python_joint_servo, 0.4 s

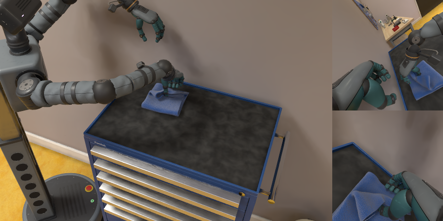R joints 106 36 -114 63 129 -50 -36, 589 -152 41, 2 3 -100, 64 76 3, 46, tips 15 17 124, 21 77 126, 4 77 125, -12 78 122, -28 79 109. L joints 125 14 -102 65 114 -55 11, 550 -50 242, 13 -12 -98, -74 65 -18, 41, tips 15 -19 124, 21 -75 125, 4 -75 125, -12 -75 121, -28 -77 109. Torso joints 724. Camera 166 -1200 964, 27 68 -68, 93 -36 0
right.servo_j([1.844, 0.629, -1.982, 1.100, 2.259, -0.866, -0.622])
right.gripper.move(0.046)
right.move_thumb(0.015, 0.017, 0.124)
right.move_index(0.021, 0.077, 0.126)
right.move_middle(0.004, 0.077, 0.125)
right.move_ring(-0.012, 0.078, 0.122)
right.move_little(-0.028, 0.079, 0.109)
left.servo_j([2.187, 0.252, -1.787, 1.138, 1.994, -0.960, 0.186])
left.gripper.move(0.041)
left.move_thumb(0.015, -0.019, 0.124)
left.move_index(0.021, -0.075, 0.125)
left.move_middle(0.004, -0.075, 0.125)
left.move_ring(-0.012, -0.075, 0.121)
left.move_little(-0.028, -0.077, 0.109)
torso.move(0.724)

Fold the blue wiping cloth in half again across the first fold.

right.servo_j([1.859, 0.576, -1.974, 1.089, 2.243, -0.866, -0.564])
right.move_middle(0.004, 0.078, 0.125)
left.move_ring(-0.013, -0.075, 0.121)
